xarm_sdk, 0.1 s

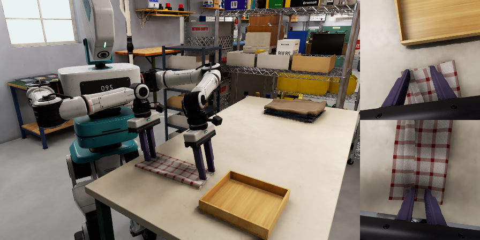R 356 92 25, 12 6 -99, 43 -90 0, 22. L 552 227 16, 18 10 -98, 43 -90 -1, 49. Base. Camera 1203 -226 499, -83 44 -34, 48 88 -2
right.set_servo_cartesian([355.7, 91.6, 24.7, -179.7, -8.0, 25.6])
right.set_gripper_position(148)
left.set_servo_cartesian([551.7, 226.7, 15.8, -179.4, -12.1, 25.6])
left.set_gripper_position(327)
base.move(0.0, 0.0, 0.0)

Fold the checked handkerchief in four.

right.set_servo_cartesian([356.2, 92.5, 21.7, -179.7, -8.0, 25.6])
left.set_servo_cartesian([551.5, 227.8, 10.8, -179.1, -12.0, 25.6])
left.set_gripper_position(329)
base.move(-0.1, 0.0, 0.0)
